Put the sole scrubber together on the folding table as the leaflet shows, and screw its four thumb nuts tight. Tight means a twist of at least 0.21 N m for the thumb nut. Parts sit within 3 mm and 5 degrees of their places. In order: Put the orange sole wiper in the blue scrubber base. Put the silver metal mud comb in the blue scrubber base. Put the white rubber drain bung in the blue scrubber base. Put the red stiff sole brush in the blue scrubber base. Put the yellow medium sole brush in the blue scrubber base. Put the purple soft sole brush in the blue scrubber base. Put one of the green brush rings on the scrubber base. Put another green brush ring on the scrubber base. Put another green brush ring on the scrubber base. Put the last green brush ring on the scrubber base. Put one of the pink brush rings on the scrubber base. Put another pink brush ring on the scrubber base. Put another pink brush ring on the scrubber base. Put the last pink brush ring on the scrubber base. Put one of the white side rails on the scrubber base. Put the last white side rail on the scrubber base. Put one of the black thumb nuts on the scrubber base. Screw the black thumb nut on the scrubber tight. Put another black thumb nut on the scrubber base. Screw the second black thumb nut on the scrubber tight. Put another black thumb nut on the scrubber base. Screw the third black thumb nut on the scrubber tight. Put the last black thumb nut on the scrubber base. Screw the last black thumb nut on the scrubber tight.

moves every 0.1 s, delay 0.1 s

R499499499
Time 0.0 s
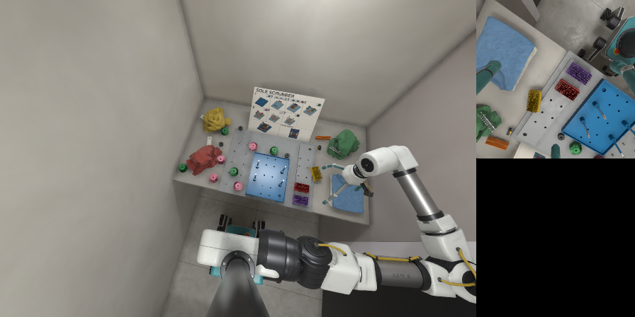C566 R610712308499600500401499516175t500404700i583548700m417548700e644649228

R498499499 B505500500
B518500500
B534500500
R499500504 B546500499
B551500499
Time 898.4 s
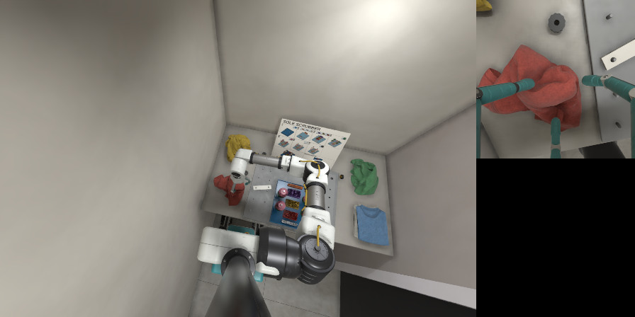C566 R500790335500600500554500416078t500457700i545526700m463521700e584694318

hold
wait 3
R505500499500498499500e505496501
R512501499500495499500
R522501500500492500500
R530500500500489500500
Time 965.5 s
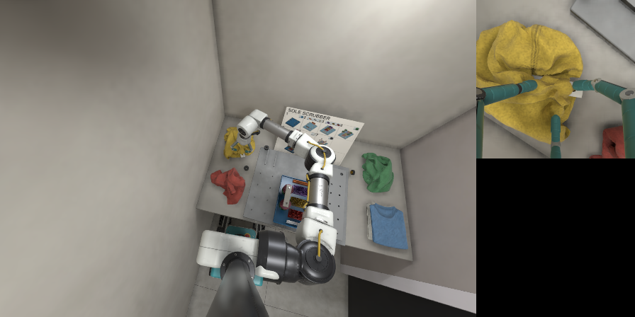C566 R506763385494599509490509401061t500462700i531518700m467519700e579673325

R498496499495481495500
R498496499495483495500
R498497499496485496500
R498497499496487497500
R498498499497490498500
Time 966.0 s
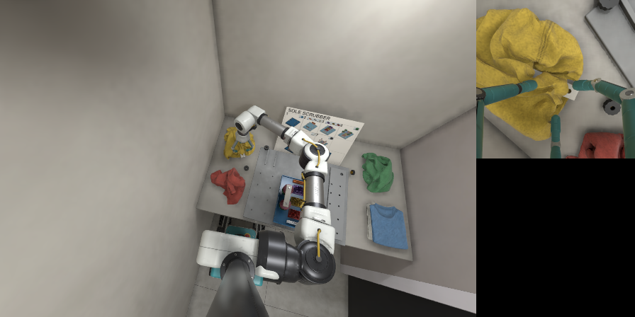C566 R506762385498600502513502401061t500462700i531518700m467519700e575672327

R499498500498492498500
hold
hold
hold
hold
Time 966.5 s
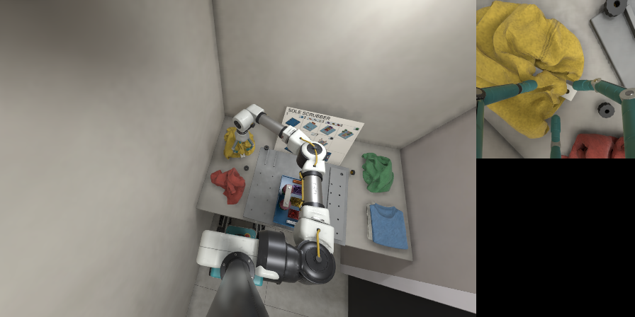C566 R506762385500600499521499402061t500462700i531518700m467519700e572671327

Rt500485501i502501500
hold
Rt500486500
Rt500490499
hold
hold
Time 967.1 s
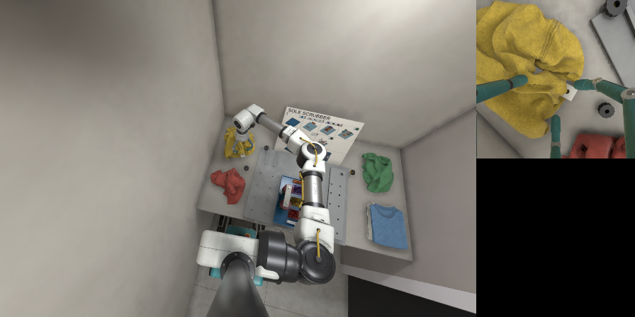C566 R506762385500600499521499402076t500443700i533519699m467519700e572671327

hold
Rt500499500
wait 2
R500502498
R500505498501500500500
R500510497502500500500
R500512497503500500500
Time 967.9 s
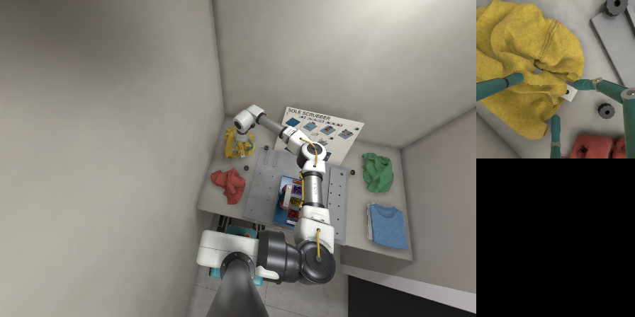C566 R506763384500600500521500402077t500440700i533519699m467519700e572672327

R501514496504500500500
R500514496504500500500
R501513496503500500500
R501511497503501500500
R500509498
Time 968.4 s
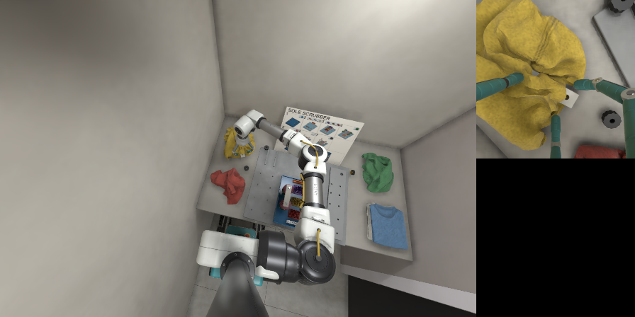C566 R507769384500600505521505402078t500440700i533519699m467519700e575674326

R500507498
R500504499501500500500
hold
hold
hold
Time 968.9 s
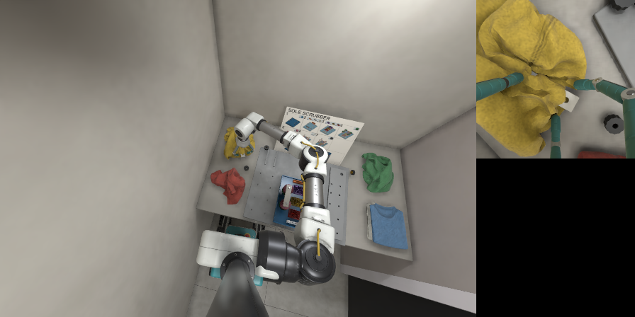C566 R507771384500600506521506402078t500439700i533519699m467519700e575675326

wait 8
R499499499498500500500
R498499500497500499500
R498500500495500499500
R498500500495500499500
R499500500494500499500
R499499500494500499500
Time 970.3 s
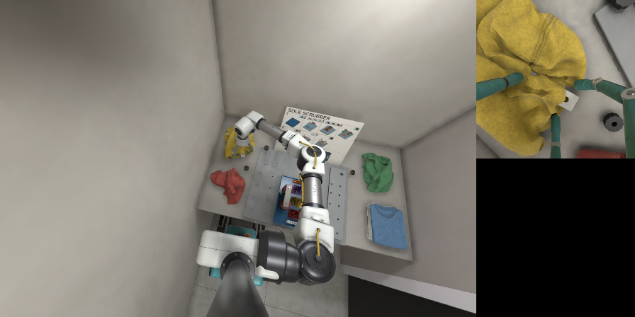C566 R507771383500600502521501402078t500439699i533519699m467519700e572676326

R499500500495500499500
R499500500495500499500
R499500499496500499500
hold
R499501499
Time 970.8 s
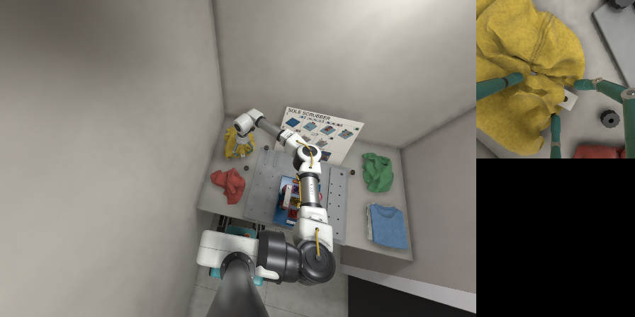C566 R507771384501600495521495402078t500439699i533519699m467519700e569676327

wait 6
R500502498
R500503498
hold
hold
hold
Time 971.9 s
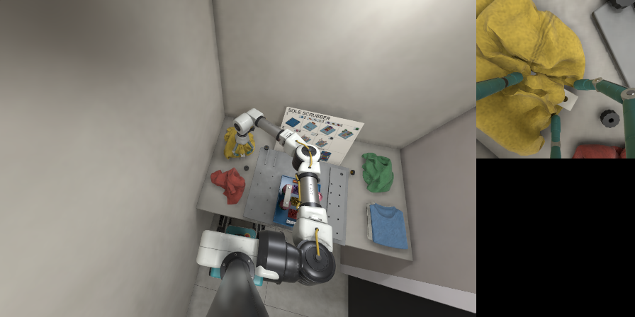C566 R507771384501600495521495402078t500438699i533519699m467519700e569676327

hold
Ri493496501m508495501
Ri490495500m511494499
Ri490494499m511494499
Ri489494499m511493498
Ri490494499m510494499
Ri491495499m510494499
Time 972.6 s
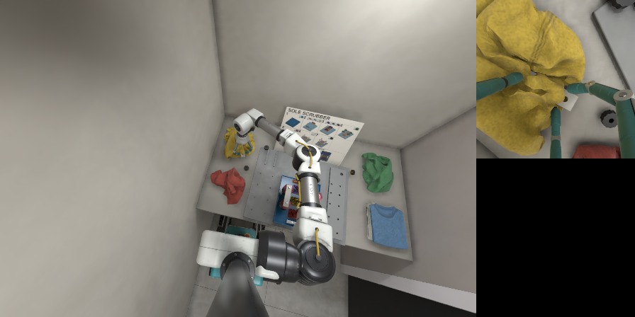C566 R507771384501600495521495402061t500438699i522512699m480512699e569676327

Ri490495499m510495499
Ri490495498m510494498
Ri491495498m510494498
Ri491495498m508495498
hold
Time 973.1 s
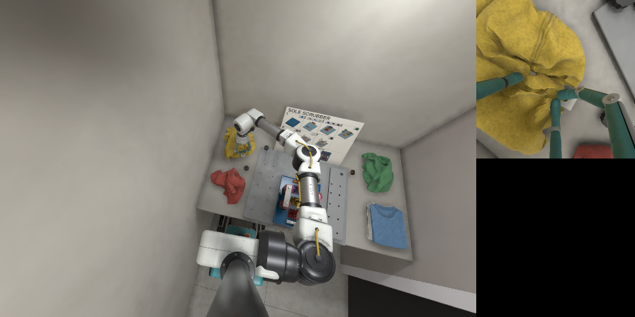C566 R507771384501600495521495402037t500438699i506504697m495503697e569676327

hold
hold
R500501500497500499500
R500500501494500498500
R499499501492500498500
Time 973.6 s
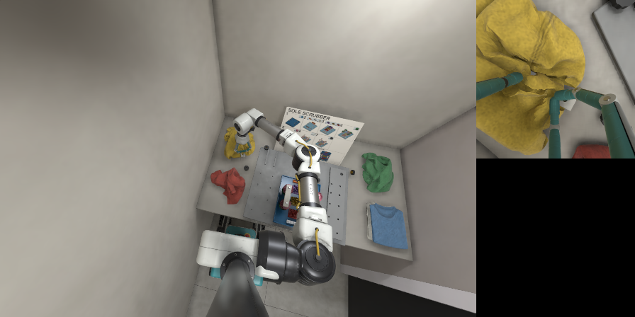C566 R507771384502600494521494402034t500438699i504502697m495501697e567676328

R499498501491500498500
R499498501492500498500
R499499501492500498500
R499499501491500497500
R499499500491500497500
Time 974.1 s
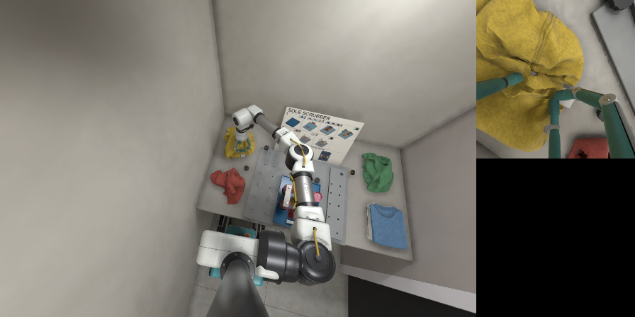C566 R507769384504599484521483404034t500439699i504502697m495501697e559676329

R499499500491500497500
R499499500492500498500
hold
R500501498496500499500
hold
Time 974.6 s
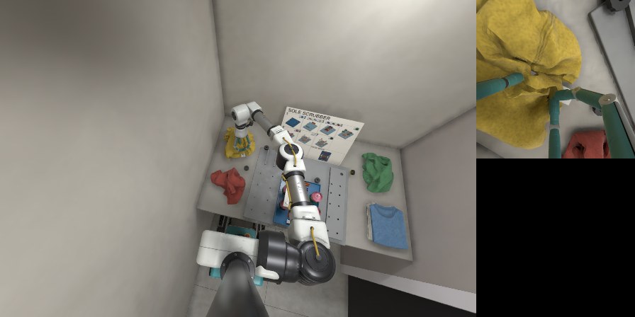C566 R507768385505597476520476405034t500439699i504502697m495501697e552676329

hold
hold
R500501498
R500500498
R500499498
hold
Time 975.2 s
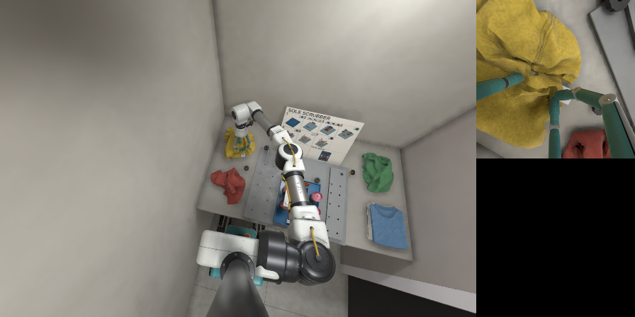C566 R507768385505597475520475405034t500439699i504502697m495501697e551676329

hold
hold
Rt500489500
hold
Rt500490500
Rt500491500
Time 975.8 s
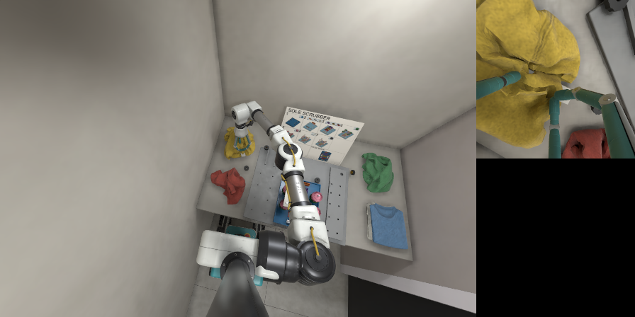C566 R507768384506597475520474405039t500432699i504502697m495501697e551676329

Rt500492500
Rt500492500
hold
hold
hold
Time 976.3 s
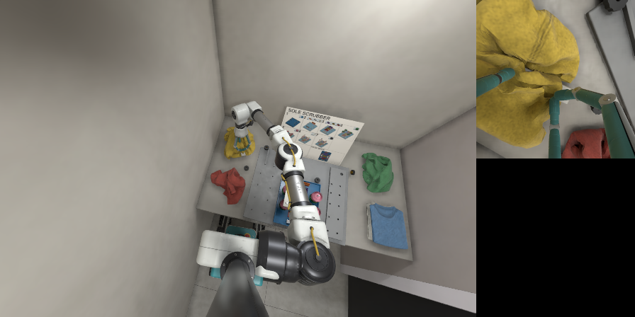C566 R507768384506597475520474405044t500425700i504502697m495501697e551676329

hold
hold
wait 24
R499500498500500500500
R499499498501500500500
R500497498503500500500
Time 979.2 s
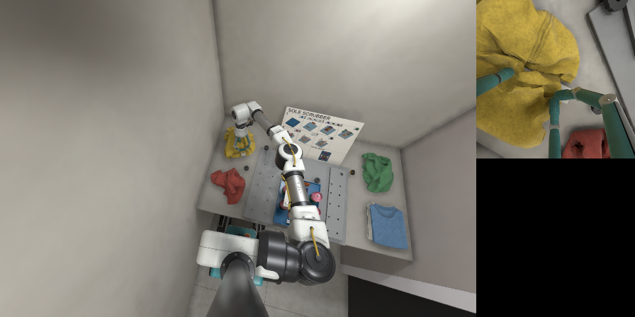C566 R507768384505597475520475405044t500424700i504502697m495501697e551676329

R500496497505500501500
R500494497507500501500
R500494496508500502500
R500493496508500502500
R500494496507500502500
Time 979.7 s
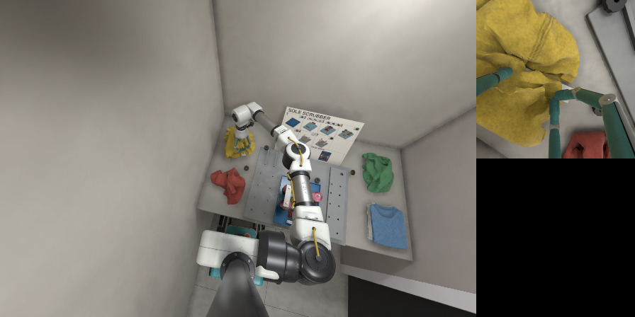C566 R507766384504599484520483404045t500422700i504502697m495501697e562674329

R499495496506500502500
R499496497505500501500
R499496498504500501500
hold
hold
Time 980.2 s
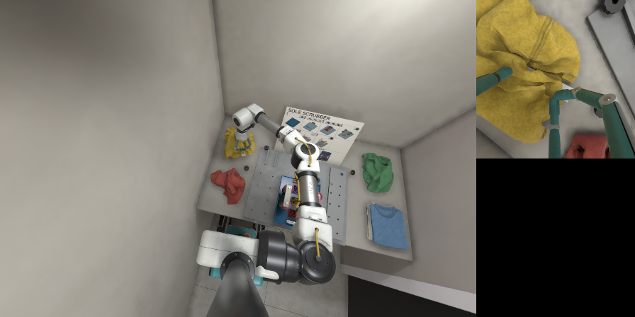C566 R507765384502600492521491403045t500422700i504502697m495501697e568673328

R500498499
hold
hold
hold
hold
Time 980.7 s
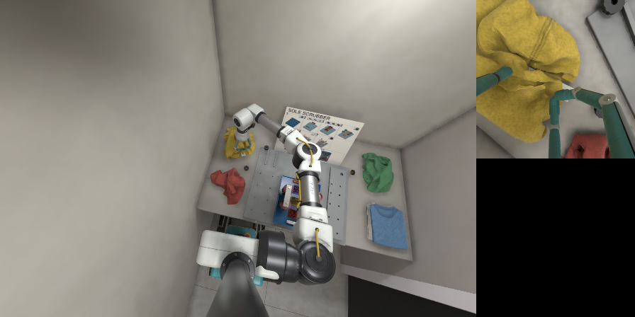C566 R507764384502600492521492402045t500422700i504502697m495501697e568673328

Rt500517502i509506501m492507501
hold
Rt500517501i509506501m491507501
Rt500514500i510506501m490506501
Rt500512499i510506501m490506501
Rt500510499i510506501m490506501
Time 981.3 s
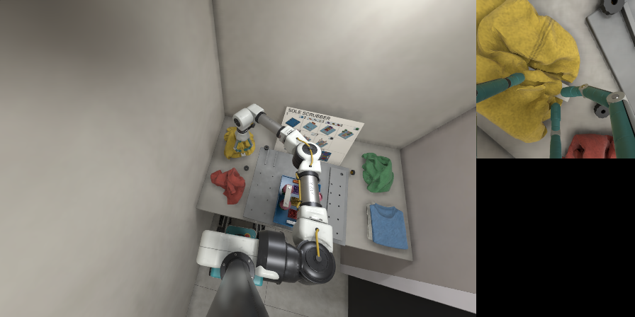C566 R507764384502600492521492402049t500446701i517510699m483510699e568673328

Rt500507499i510506501m490506501
Rt500505499i510506500m490506500
Ri510506500m490506500
Rm493504500
hold
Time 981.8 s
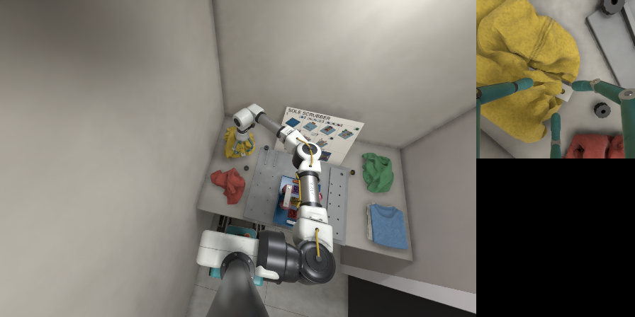C566 R507764384502600492521492402067t500456700i533519699m468519700e568673328

hold
hold
R499501499501500500500
R498503500502499500500
R499506502503499500500
R499508503504498501500
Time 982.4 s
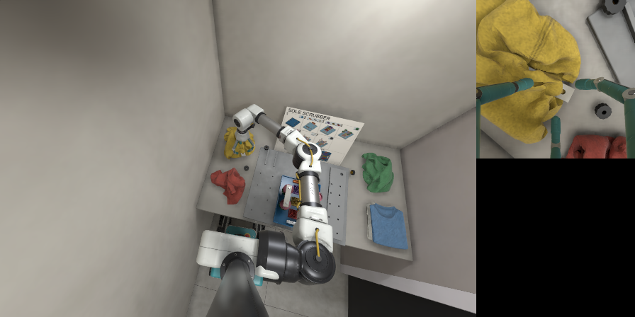C566 R507765384502600493521493403070t500456700i534520699m466520700e568673328

R499509504504498501500
R499510503504498501500
R499509503
R499507503503499500500
R499505503
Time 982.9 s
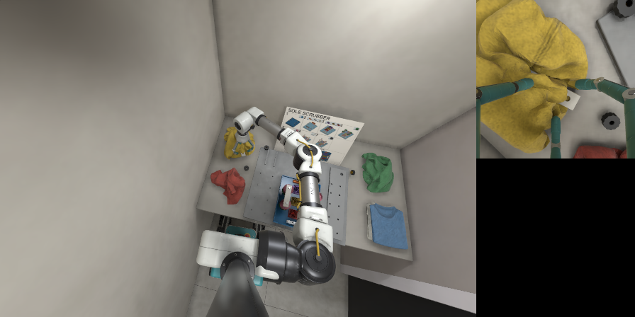C566 R507770386501600498523498403069t500456700i534520699m466520700e569675327

R499503502502499500500
R499502500t500499500
hold
hold
hold
Rt500511500i490494500m510494500
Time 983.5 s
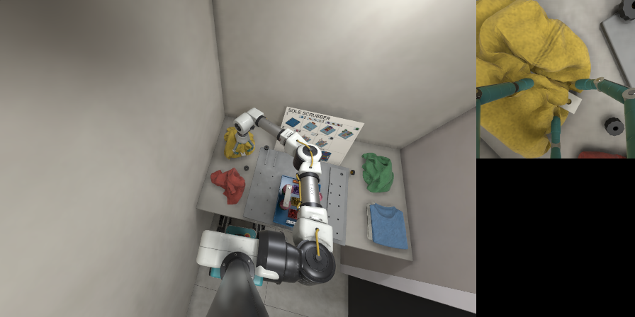C566 R507771387501600500524500403069t500456699i534520699m466520700e569676327

Rt500507502
Rt500508502i490494500m510494500
Rt500509501i490494499m510494499
Rt500511500i490494499m510494499
Rt500512499i490494499m510494499
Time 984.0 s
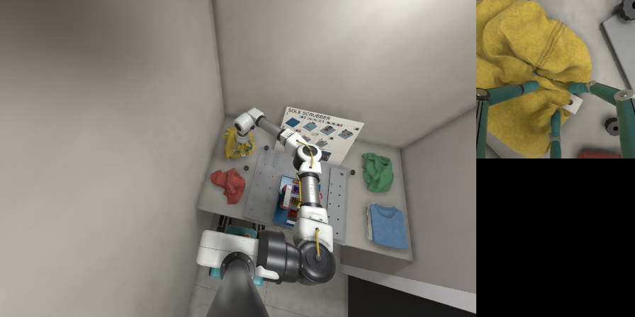C566 R507771387501600500524500403040t500468701i521512699m479512699e569675327

Rt500511499i491495499m510494499
Rt500511499i491495499m510494499
Rt500511499i490495498m510494498
Rt500511498i490494498m510494497
Rt500511498m509495497
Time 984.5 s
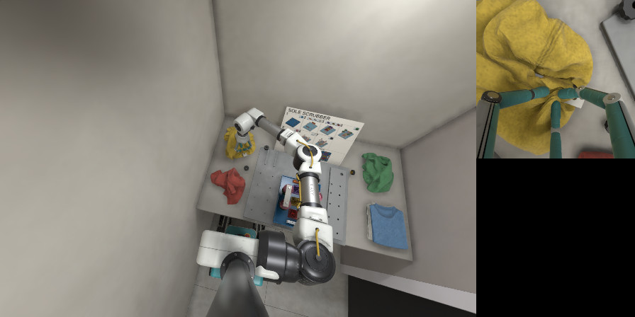C566 R507771387501600500524500403008t500486700i507504698m492505698e569676327

Rt500511498
hold
hold
hold
R498497499500502500500
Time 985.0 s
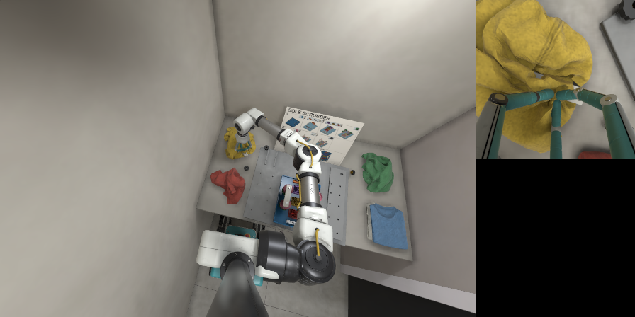C566 R507771387501600500524500403004t500491700i505504698m493505699e569676327

R497494499500504500500
R496493498500508500500
R495493498500510500500
R494494497500513500500
R493496497500514500500
